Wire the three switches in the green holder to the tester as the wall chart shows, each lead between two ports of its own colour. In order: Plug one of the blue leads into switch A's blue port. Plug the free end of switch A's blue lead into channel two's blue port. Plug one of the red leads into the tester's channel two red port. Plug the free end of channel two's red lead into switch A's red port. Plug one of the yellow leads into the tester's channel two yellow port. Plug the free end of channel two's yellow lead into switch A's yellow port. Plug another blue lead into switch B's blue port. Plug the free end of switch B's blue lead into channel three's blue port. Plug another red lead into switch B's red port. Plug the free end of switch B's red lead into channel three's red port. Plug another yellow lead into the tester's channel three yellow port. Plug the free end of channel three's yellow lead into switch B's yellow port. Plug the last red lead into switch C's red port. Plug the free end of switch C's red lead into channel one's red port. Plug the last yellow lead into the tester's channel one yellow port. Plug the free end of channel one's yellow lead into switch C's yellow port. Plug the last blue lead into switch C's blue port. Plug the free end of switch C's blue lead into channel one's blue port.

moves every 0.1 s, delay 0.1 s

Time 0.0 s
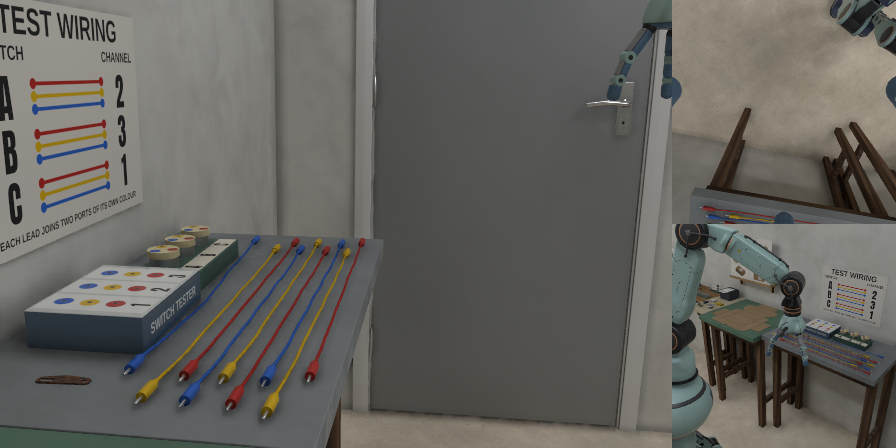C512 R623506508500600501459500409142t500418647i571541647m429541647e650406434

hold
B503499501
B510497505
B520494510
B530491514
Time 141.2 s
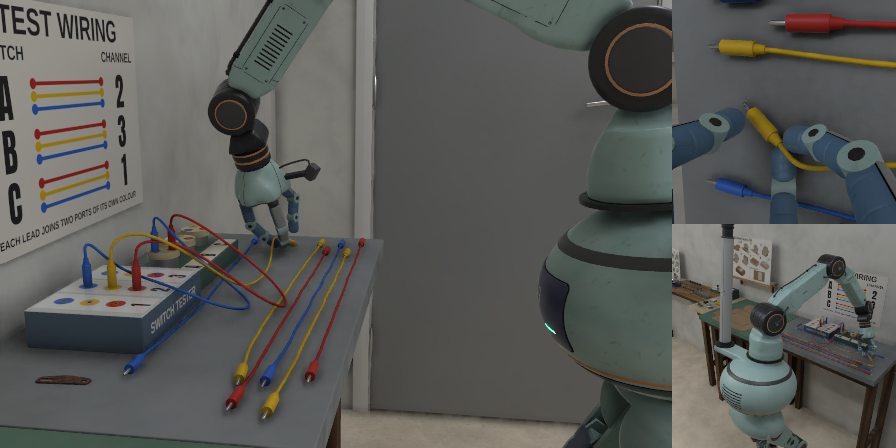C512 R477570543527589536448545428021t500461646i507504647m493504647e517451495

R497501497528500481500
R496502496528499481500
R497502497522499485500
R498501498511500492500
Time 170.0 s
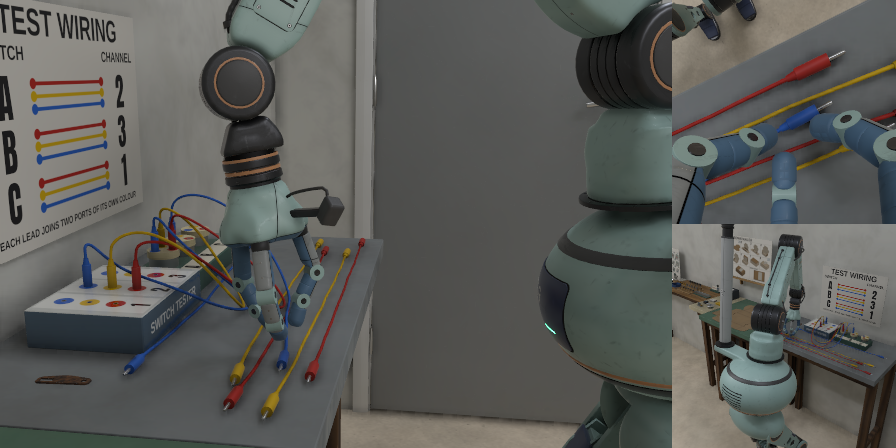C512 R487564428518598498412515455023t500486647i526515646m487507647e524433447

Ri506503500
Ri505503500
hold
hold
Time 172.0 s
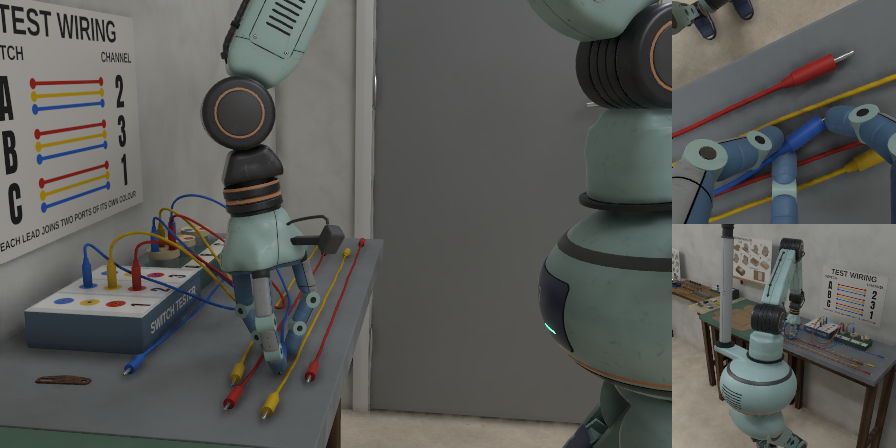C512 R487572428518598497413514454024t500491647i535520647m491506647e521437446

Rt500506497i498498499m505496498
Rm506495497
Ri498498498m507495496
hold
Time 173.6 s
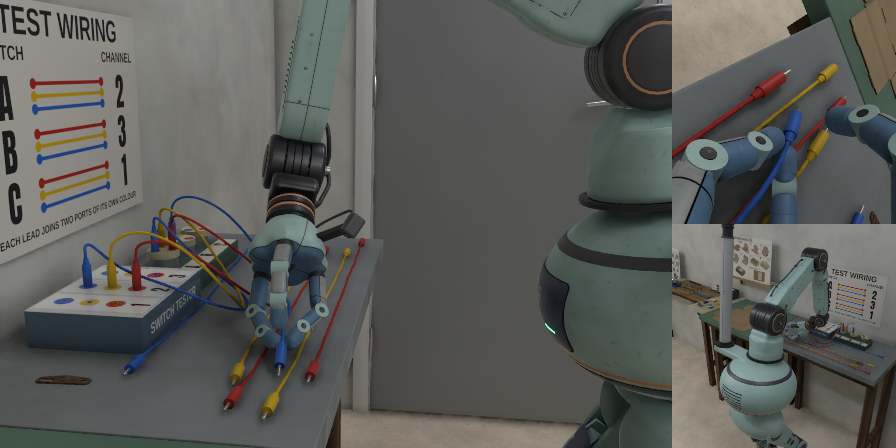C512 R487569427499559420412461473022t500492647i534520647m492505647e512449474

hold
hold
hold
hold
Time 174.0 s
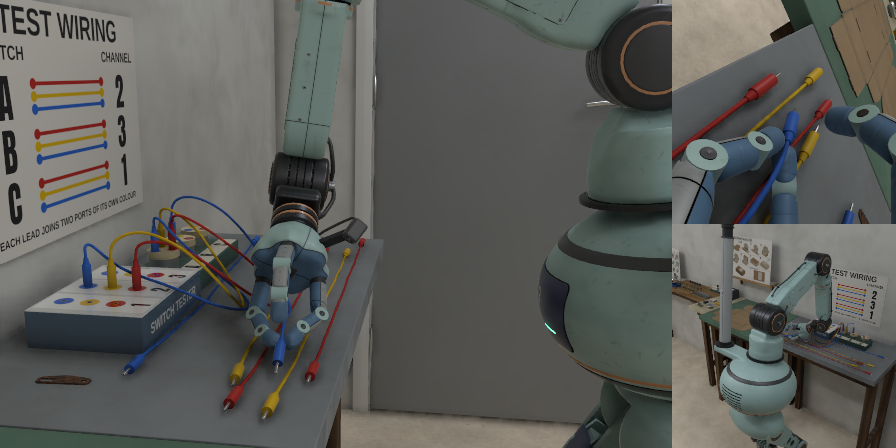C512 R487569427497553416412458476022t500492647i534520647m492505647e511452476

Ri492495501
Ri493496503
Ri493496503
Ri491495501
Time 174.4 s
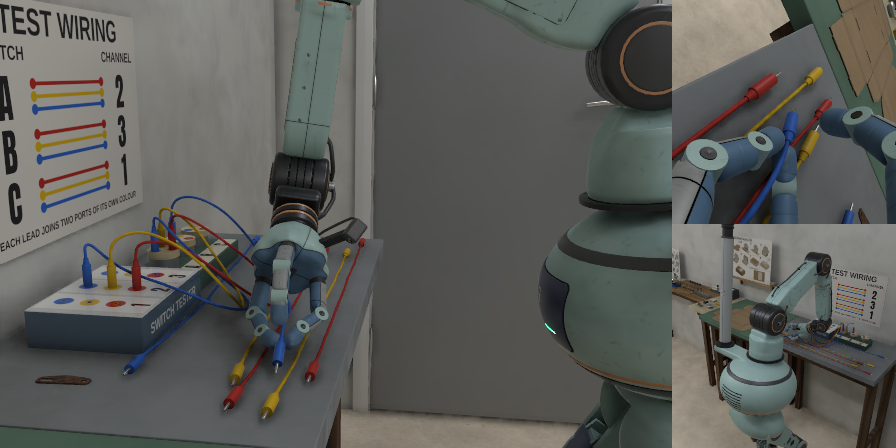C512 R487569427497553415412458476020t500492647i531518648m492505647e511452476

Ri489493499
Ri488493498
Ri489493497
hold
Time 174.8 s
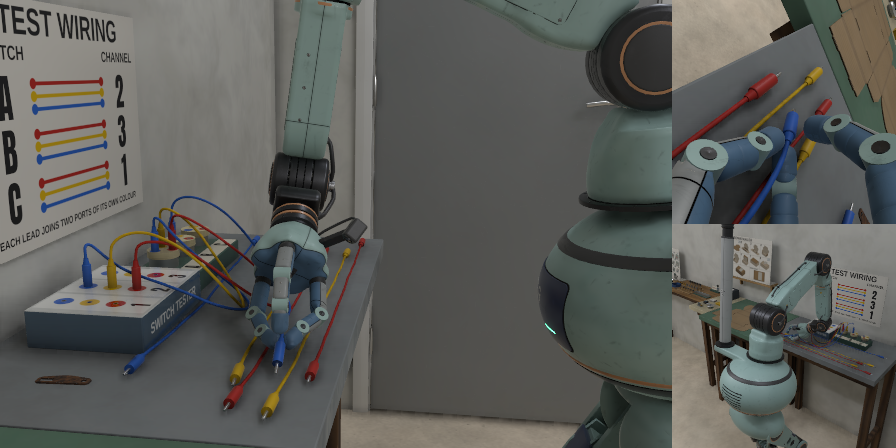C512 R487569427497553415412458476010t500492647i519511649m492505647e511452476

hold
hold
hold
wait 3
R501489501503502499500t500505500i496498500m505497500
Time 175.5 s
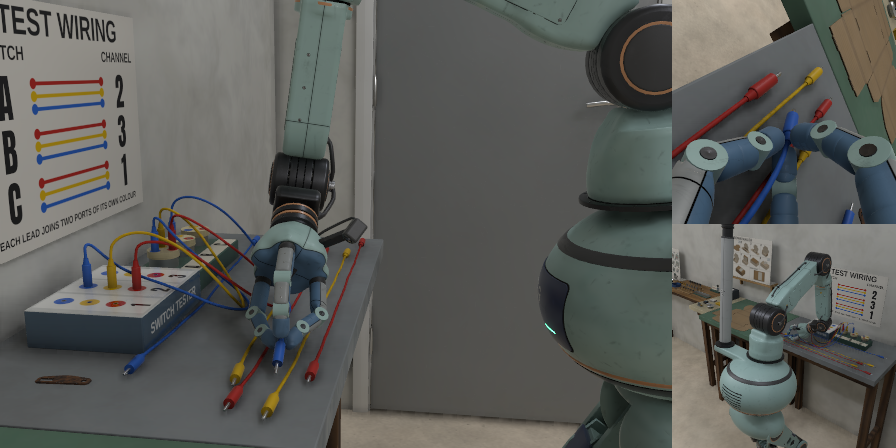C512 R487569427497553415412458476005t500492647i512507647m492505647e511452476

R501477501506504498500
R499464501510505498500t500506500i496498500
R495455503514507496500t500503498i498499499m503497498
R488445508519510495500t500509495i491495495m511493493
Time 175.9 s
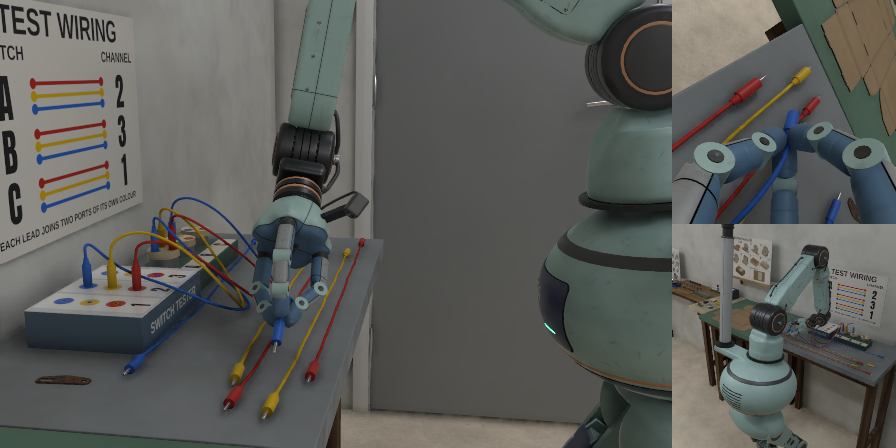C512 R487560428494561421410462477001t500493648i510506647m494504649e518440473

R480441513522511494500t500509495
R471444518523512493500
R462451523524512493500
R454462528522512494500
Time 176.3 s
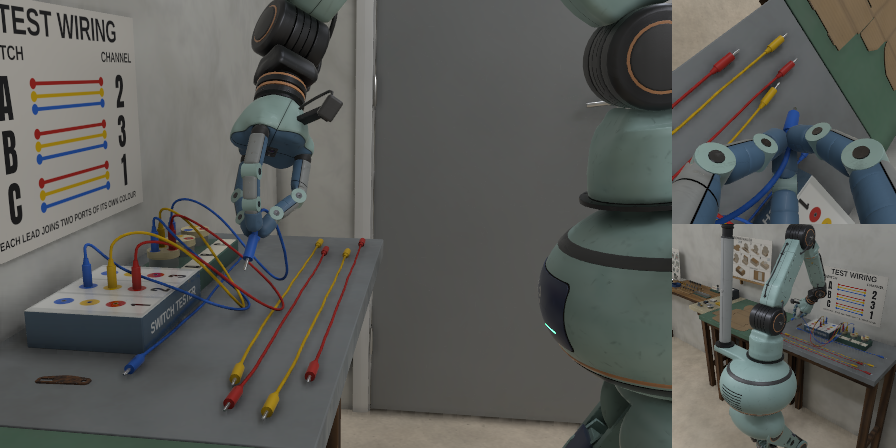C512 R479537434489582444404476483000t500495647i509505647m494504648e540418466

R449472533520511495500
R447482536518509495500
R444489537517508495500
R445499536515508496500
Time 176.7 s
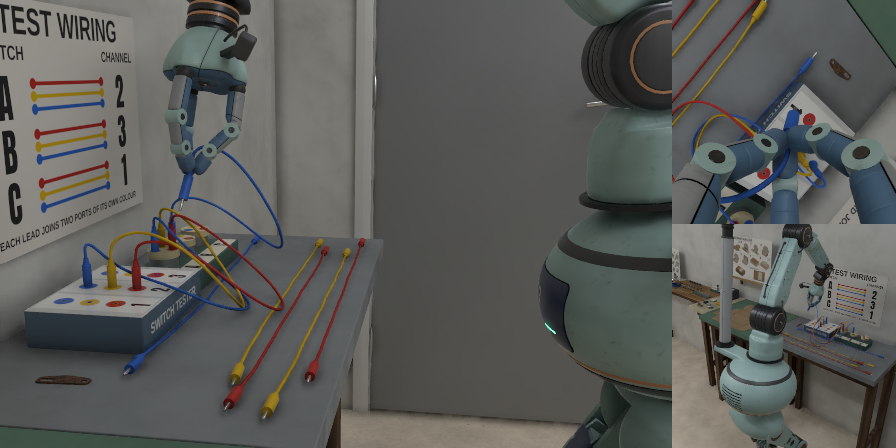C512 R458523448490596472401488493000t500495647i509505647m494504648e539418465

R446509535514507497500
R450523535513506497500
R456534532511506497500
R470541522508504499500
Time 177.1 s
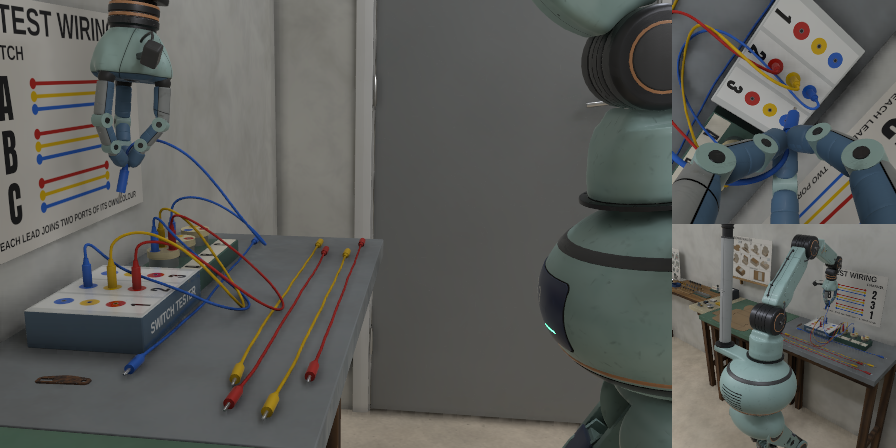C512 R436526464494600493400494502000t500495647i509505647m494504648e521435466

R484544511505502500500
R494536505
R498526503
R500513502
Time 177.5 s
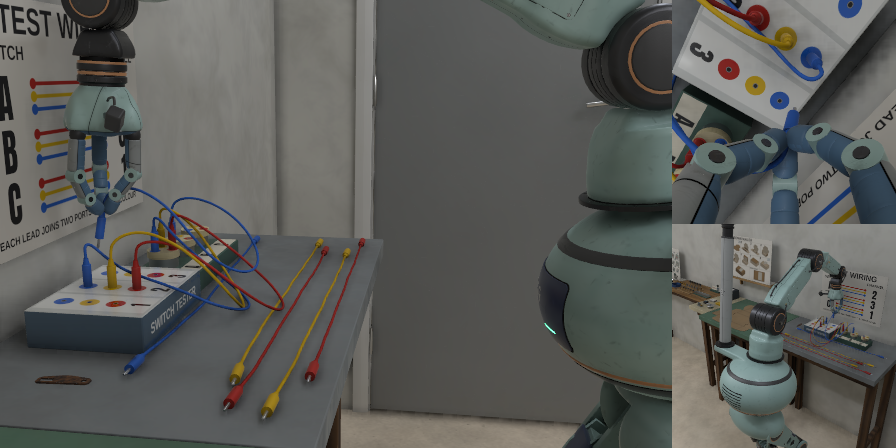C512 R427542470496600501400496506000t500495647i509505647m494504648e511449466

hold
R500501500
hold
R501501501
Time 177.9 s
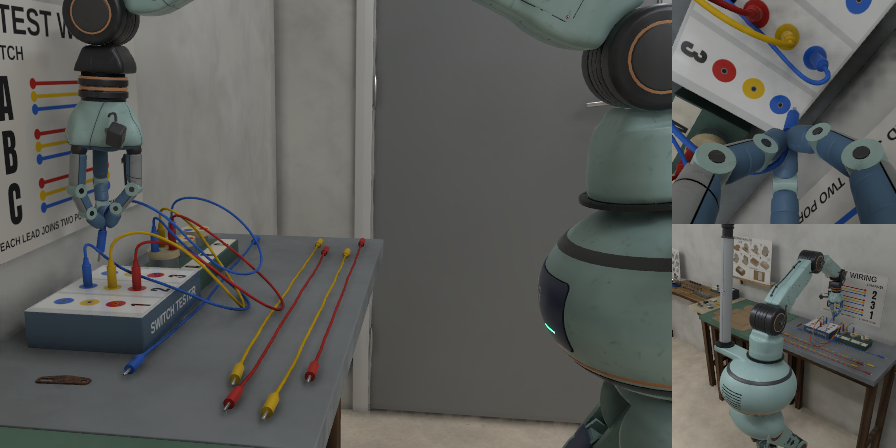C512 R427546471495600501400495506000t500495647i509505647m494504648e510450467

R505504504
R509508508
R507508506
R503506503
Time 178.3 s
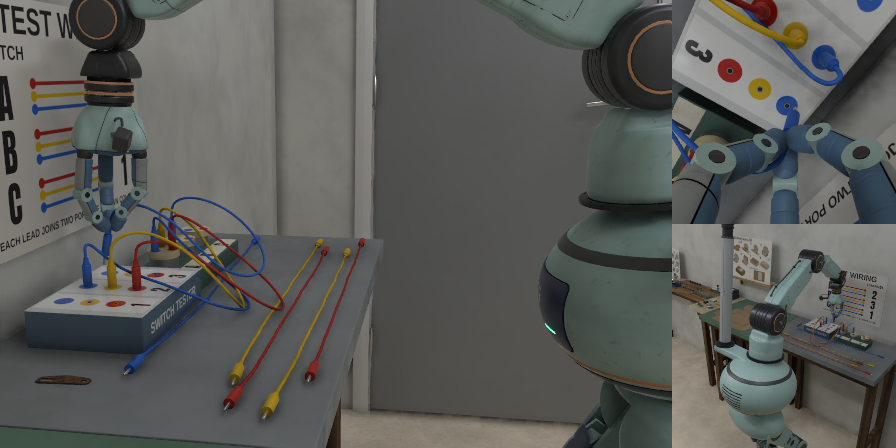C512 R429547472495600501400495506000t500495647i509505647m494504648e511449467

hold
hold
hold
R500501500
R500502501
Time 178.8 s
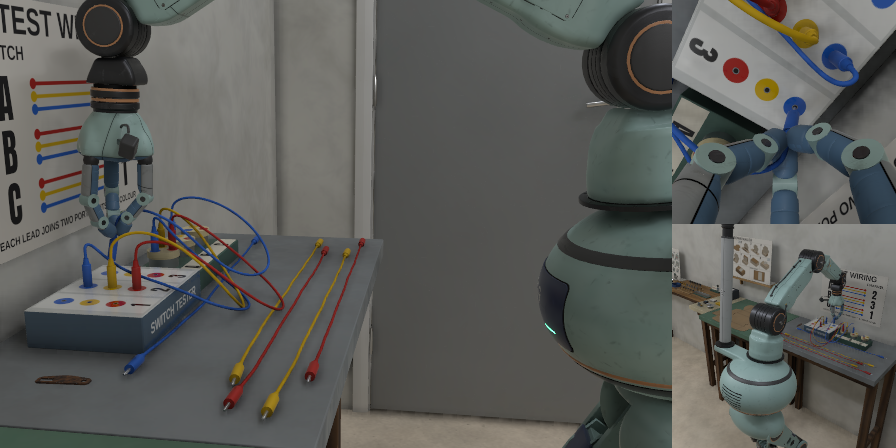C512 R430549473495600501400495506000t500495647i509505647m494504648e511449468

R499503501
R499503501
hold
R499502500
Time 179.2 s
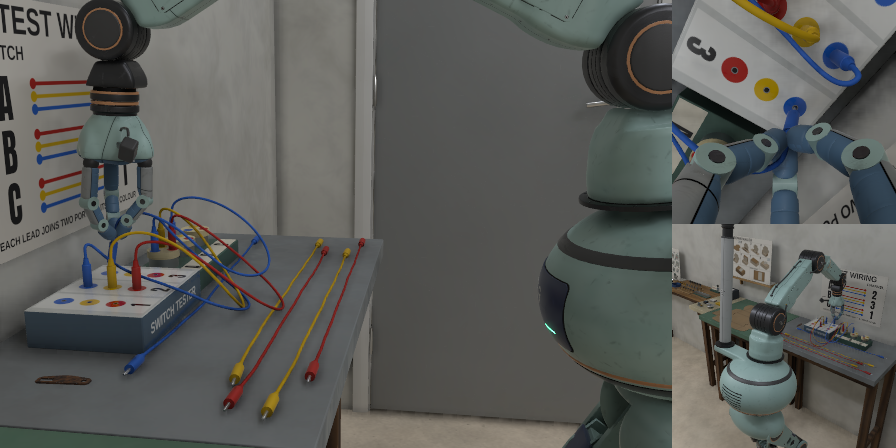C512 R429550473495600501400495506000t500495647i509505647m494504648e511450468

R499502499
R499503498
R498503497
R497504496
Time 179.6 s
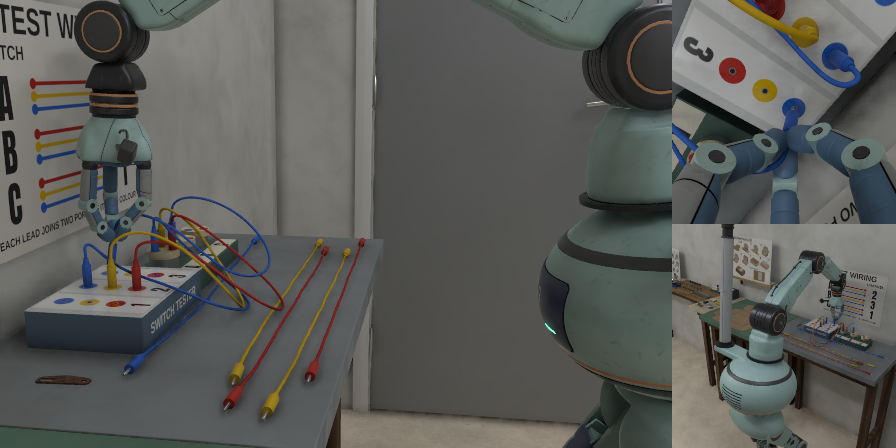C512 R429551473495600501400495506000t500495647i509505647m494504648e510451468

R497506497
R498508498
R499510499
R500513499
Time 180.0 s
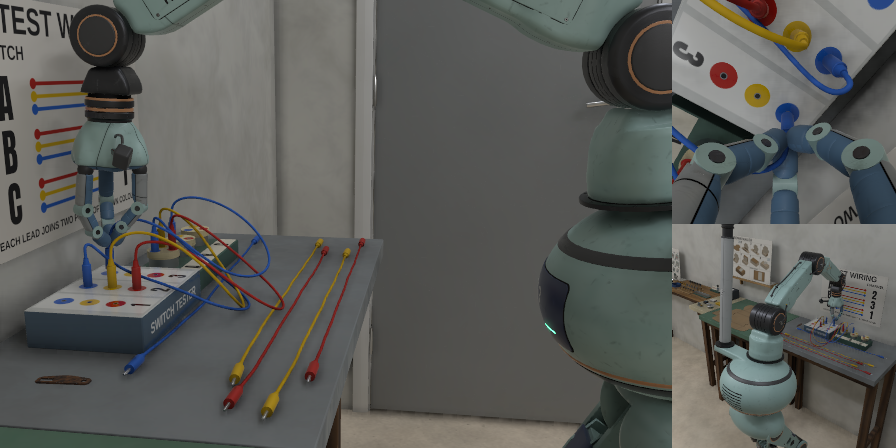C512 R428552472495600501400495506000t500495647i509505647m494504648e509452467

R500512500
R500509500
hold
hold
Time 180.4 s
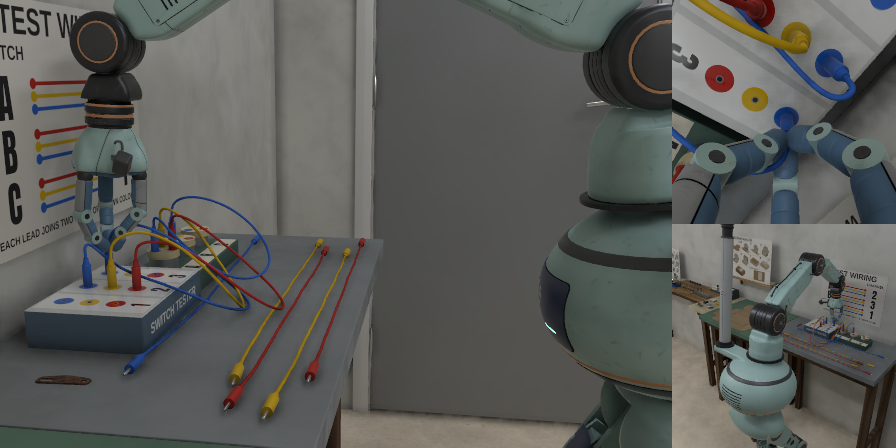C512 R428554472495600501400494506000t500495647i509506646m494505648e509453467

R499501500500500500500
hold
hold
hold
R500500500
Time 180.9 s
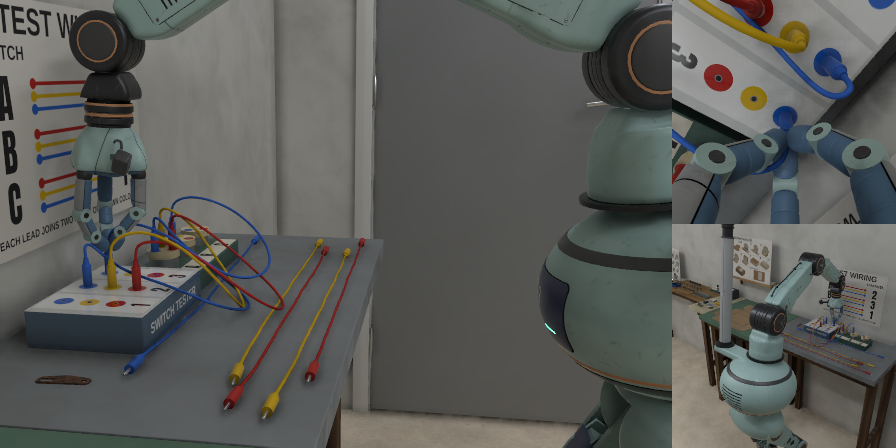C512 R427553472494600501400494506000t500495647i509506647m494504648e509453467

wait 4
R500503500t500506497i493496497m509494495
R501506500500500499500t500498498i499499498m501498497
R501508500t500488500i505503500m492504499
Rt500486500i508504500m489505499
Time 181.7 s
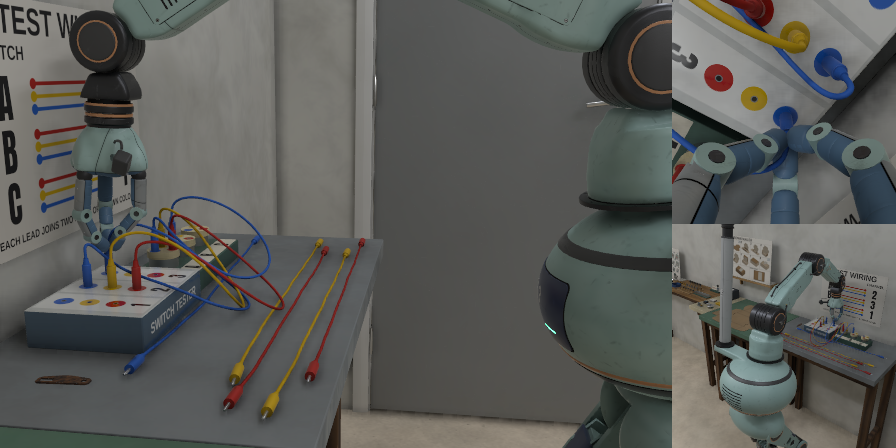C512 R428554472495600501400495506000t500495647i509506646m494505648e509453467

Rt500487500i508505501m488506500
Rt500494500m492504500
Ri502501500m497502500
hold
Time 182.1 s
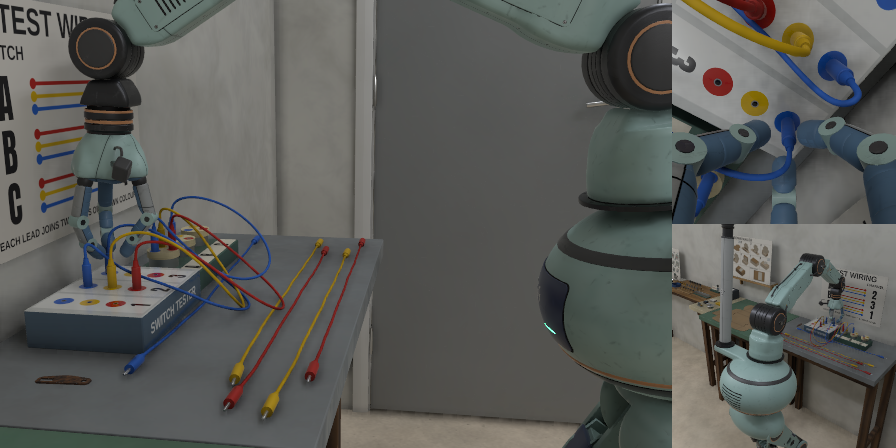C512 R428556472495600501400495506023t500480646i517510646m483510646e508454467

R500499500
R500498500
R500495499
R499490499
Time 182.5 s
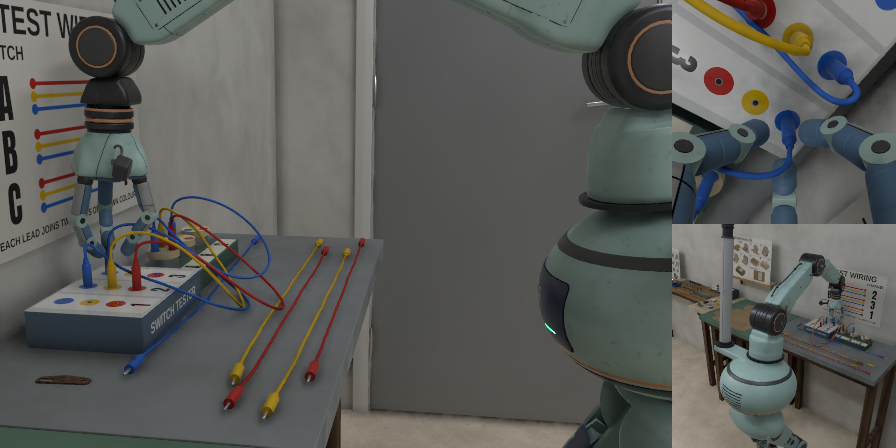C512 R428555472495600501400495506025t500480647i518510646m482510646e508454467

R500481500500499500500
R501469502500498500500
R506459508500494499500
R514451517501486499500
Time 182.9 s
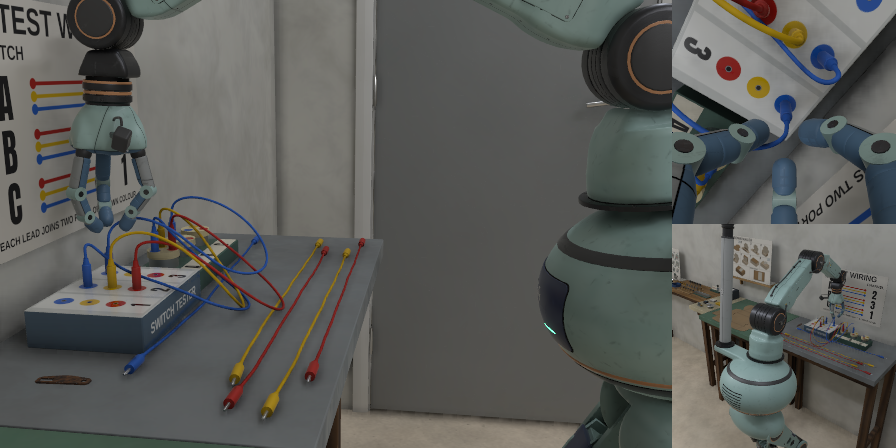C512 R428544472495600501400495503025t500480647i518510646m482510646e511450467

R525455527501478499500
R538472533501472498500
R545487537502469497500
R547496540502468497500
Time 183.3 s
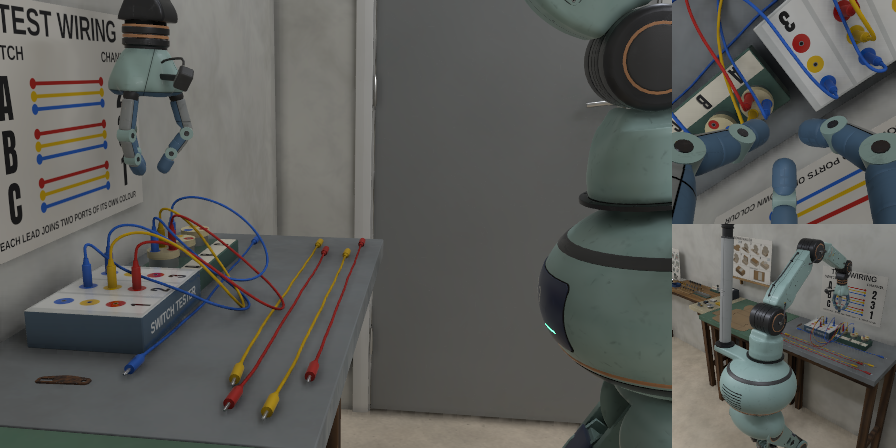C512 R441529484496600501405497469025t500480647i518510646m482510646e521436471

R548502543501468497500
R550506547501468497500
R551509549502469497500
R551512548502470498500
